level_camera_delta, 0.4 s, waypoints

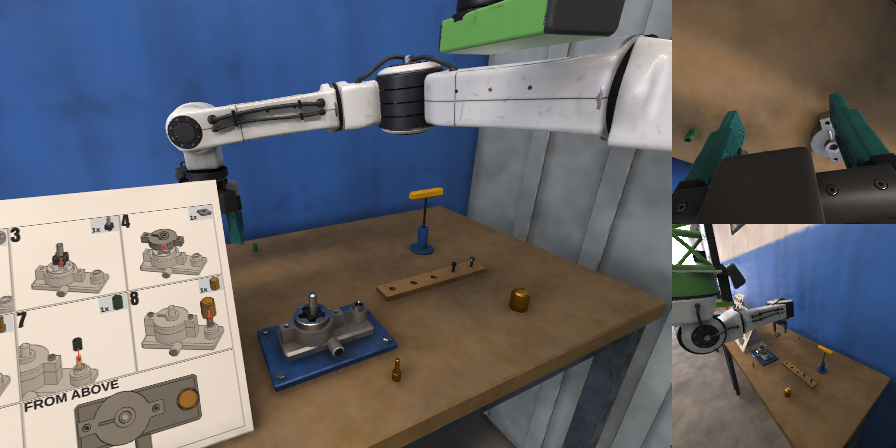R -228 272 570, 1 100 0, -45 0 -89, 82. Base. Camera 364, -1 37 93, 100 2 0

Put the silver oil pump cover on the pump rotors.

R500500500500500500500 B509530500
